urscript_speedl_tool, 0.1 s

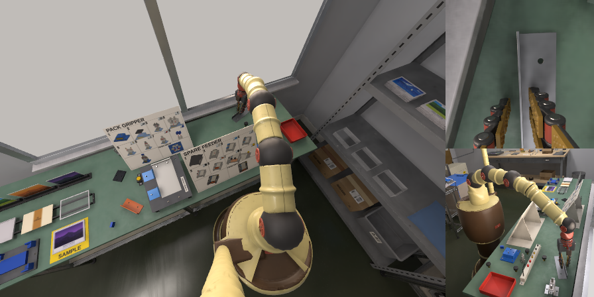R 133 926 827, 0 100 0, 71 0 -70, 24. Base. Camera 956, 0 88 47, 100 0 0

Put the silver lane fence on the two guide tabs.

speedl(in_tool([0.001, 0.006, 0.003, -0.01, 0.00, 0.04]), a=5)
rq_move(255)
set_base([0.000, 0.000, 0.00])
